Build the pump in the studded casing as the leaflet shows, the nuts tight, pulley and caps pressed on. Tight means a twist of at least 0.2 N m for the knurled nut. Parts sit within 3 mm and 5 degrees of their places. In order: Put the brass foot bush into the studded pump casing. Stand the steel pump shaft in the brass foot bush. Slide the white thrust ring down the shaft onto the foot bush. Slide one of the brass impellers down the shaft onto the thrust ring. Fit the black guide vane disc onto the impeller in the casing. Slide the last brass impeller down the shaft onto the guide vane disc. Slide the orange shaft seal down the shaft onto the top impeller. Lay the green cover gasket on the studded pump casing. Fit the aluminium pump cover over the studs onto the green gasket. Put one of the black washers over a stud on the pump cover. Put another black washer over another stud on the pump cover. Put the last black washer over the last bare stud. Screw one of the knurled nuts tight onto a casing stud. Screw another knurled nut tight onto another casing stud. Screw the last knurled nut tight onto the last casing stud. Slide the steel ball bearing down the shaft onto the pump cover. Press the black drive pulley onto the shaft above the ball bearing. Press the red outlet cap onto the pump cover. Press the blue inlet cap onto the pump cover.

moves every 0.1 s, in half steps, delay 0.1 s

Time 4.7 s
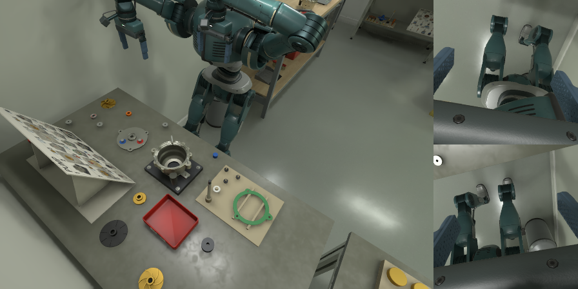C551 R424627468500600500419500559110e392584534 L503612445500600500419500559110e569571410

hold
R499486502500502500500
R497462505500506500500
R491444519500514500500
R481440538500522500500
R467438561500532500500
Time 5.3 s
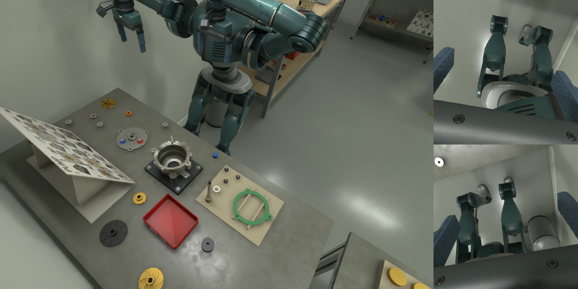C551 R422617472500600500425500566110e392582538 L503612444499600500419500559110e569571410

R458436575500540500500e505498571
R454436585500542500500e511494580
R454438585500540500500e519490580
R460446575500532500500e525482572
R469460556502520499500e530474558
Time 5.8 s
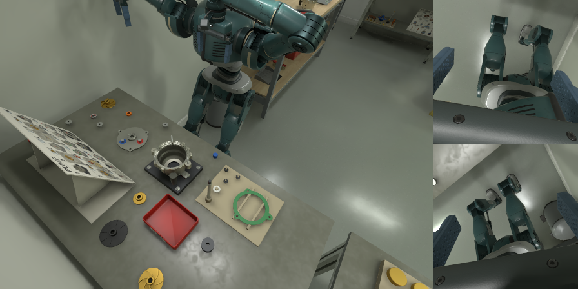C551 R411601493500600499451501587110e396580558 L503612445500600500419500559110e569571410

R482474534502510499500e525476539
R493490514501504502500
R498500501500500500500
hold
hold
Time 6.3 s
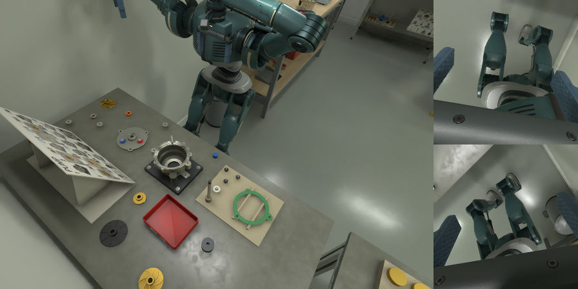C551 R409598496501600499455501589110e398578562 L503612444500600500419500559110e569571410

hold
hold
B501501499
B504505492
B509511479
B515519465
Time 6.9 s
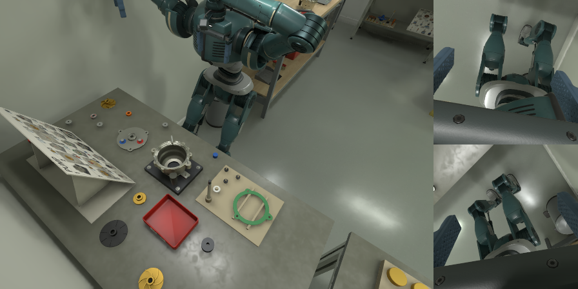C551 R409598497501600499457501590110e400578562 L502612443499600499421500561110e567571406

B521525453
B525530444
B527531441
B527532440
B524529445
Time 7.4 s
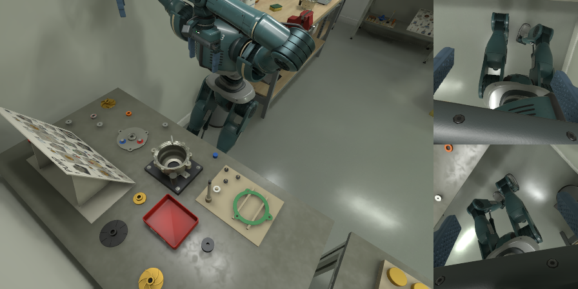C551 R411598498501600499475501597110e415578565 L492612427499600500435500576110e549571379

B520524454
B516519465
B510512478
hold
hold
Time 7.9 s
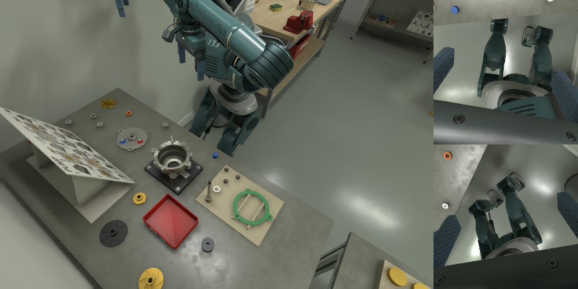C551 R412598499501600499486501599110e424578565 L485612419500600500443500582110e536571365

hold
hold
hold
hold
hold
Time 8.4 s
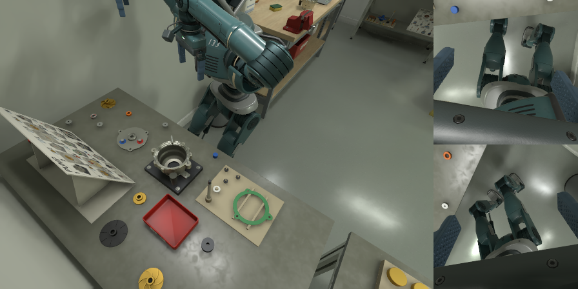C551 R412598499501600499486501599110e424578565 L485612420499600500443500582110e536571366

hold
R499502498
R498508499499500498500
R497514497
R495522497497502497500e488520501
R495528495497502495500e484530502
R494536493497504495500e483534505
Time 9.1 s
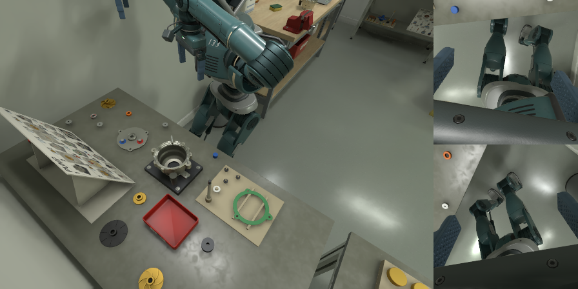C551 R412601499502600498487502599110e422580565 L485612420499600500443500582110e536570365

R494540493495504495500e485536504
R493544496494506493500e486542508
R493550498494508491500e486548510
R494554500494508491500e489552513
R496556501494510491500e494552518
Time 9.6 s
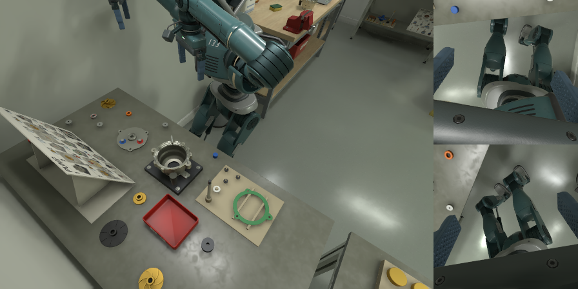C551 R410612497508599494492507599110e418591567 L485612420499600500443500582110e536571365

R497558505494514493500e502550522
R496558509494516493500e506550523
R499558513494518493500e511552526
R500558516497520495500e515546527
R499556521499522496500e520540530
